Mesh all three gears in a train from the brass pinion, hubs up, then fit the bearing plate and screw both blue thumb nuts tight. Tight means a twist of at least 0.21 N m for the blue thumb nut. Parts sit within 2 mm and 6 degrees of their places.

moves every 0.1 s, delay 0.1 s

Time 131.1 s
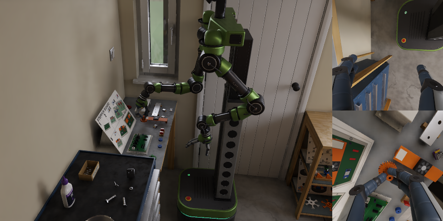C531 R454791722506600503589493545002t500490645i512508646m488511647e551740746 L551812645463592513591539485126t500575645i512426647m488426647e628709624

R495463549500510499500t500509496i500495498m500490496
R493470557500512499500
R491474561500513499500
R490477563501514499500
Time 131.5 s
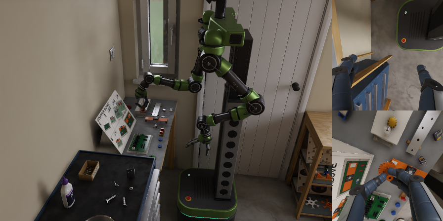C531 R451777738506600502594493534002t500491645i512508646m488511647e548739749 L551812645463592513591539485126t500575645i512426647m488426647e628709624

R490479563501514500500
R492485564501513500500
R494492563500511500500
R495504555500509500500
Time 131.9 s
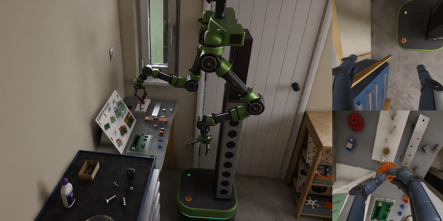C531 R448771759507600501598493519002t500491645i512508646m488511647e543738753 L551812645463592513591539485126t500575645i512426647m488426647e628709624

R495513544
R496517530501503500500
R497515519
R499510509501501500500
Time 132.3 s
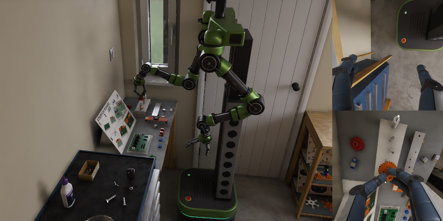C531 R446774772507600500599493513002t500491645i512508646m488511647e542737755 L551812645463592513591539485126t500575645i512426647m488426647e628709624

R501506504
hold
Rm500489495
hold
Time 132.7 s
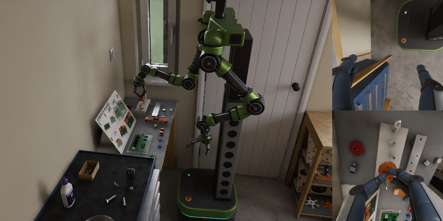C531 R446777774508600501599492512002t500491645i512508646m488511647e542737756 L551812645463592513591539485126t500575645i512426647m488426647e628709624

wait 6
R501499499
hold
hold
R499500499499500498500
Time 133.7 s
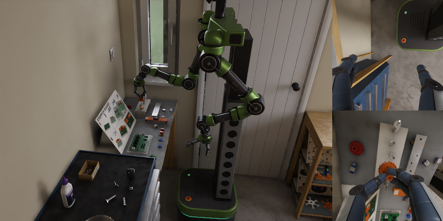C531 R446777774507600501599493512002t500491645i512508646m488511647e542737756 L551812645463592513591539485126t500575645i512426647m488426647e628709624

R497501498498500496500
R496502497498500495500
R498504498
R499504498
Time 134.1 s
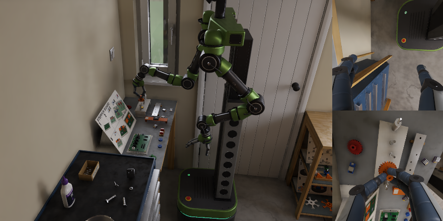C531 R445778773512599499599488512002t500491645i512508646m488511647e539736756 L551812645463592513591539485126t500575645i512426647m488426647e628709624

R501505499
R501505499
R501506499
R501507499
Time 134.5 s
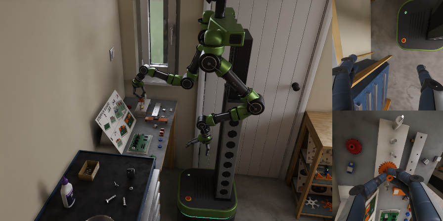C531 R445779773512599499599488512001t500491645i512507646m488511646e538736756 L551812645463592513591539485126t500575645i512426647m488426647e628709624

R502508500
R502510500
R501499500
hold
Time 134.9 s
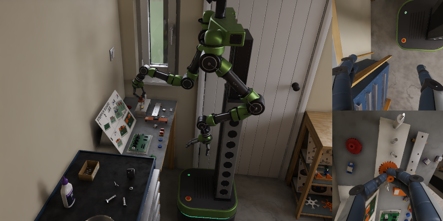C531 R445780773512599499599488512000t500492644i512506645m488511646e539736756 L551812645463592513591539485126t500575645i512426647m488426647e628709624

R501498501
hold
hold
hold
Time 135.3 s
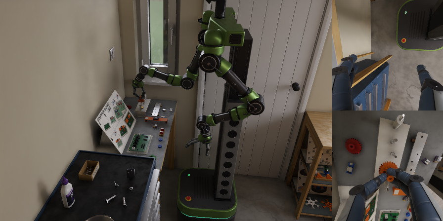C531 R445779773512599499599488512000t500491644i512506645m488511646e539736756 L551812645463592513591539485126t500575645i512426647m488426647e628709624

R502500500
R502502500
R502504500
R502506500
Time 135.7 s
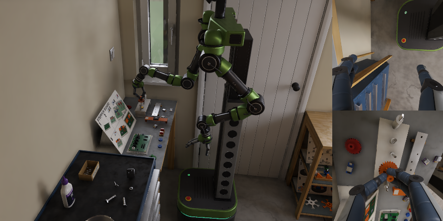C531 R445780773512599499599488512000t500491644i512506645m488511646e539736756 L551812645463592513591539485126t500575645i512426647m488426647e628709624

R502508501
R501510501t500507498i500498500
R500500500
hold
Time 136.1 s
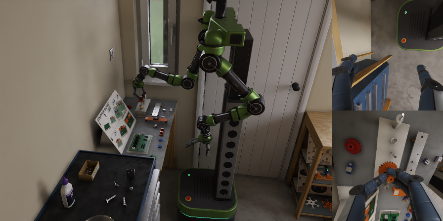C531 R445780773512599499599488512000t500492644i512506645m488511646e539736756 L551812645463592513591539485126t500575645i512426647m488426647e628709624

R500498500
hold
hold
hold
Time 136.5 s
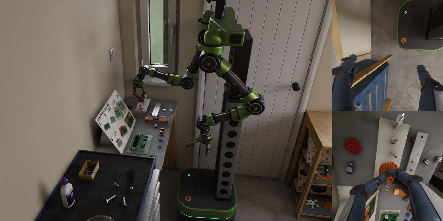C531 R445780773512599499598488512000t500491645i512506646m488511646e539737756 L551812645463592513591539485126t500575645i512426647m488426647e628709624

hold
R501498500
hold
R500498501498500500500
R500498502497500500500
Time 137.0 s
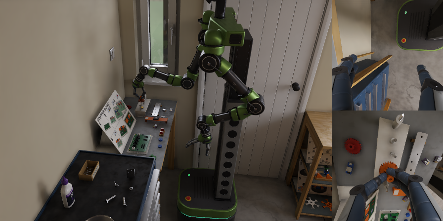C531 R445780773512599499598488512000t500491645i512506646m488511646e539737756 L551812645463592513591539485126t500575645i512426647m488426647e628709624

R500498503496500501500
R500497504496500501500
R501499503496500501500
R501501502
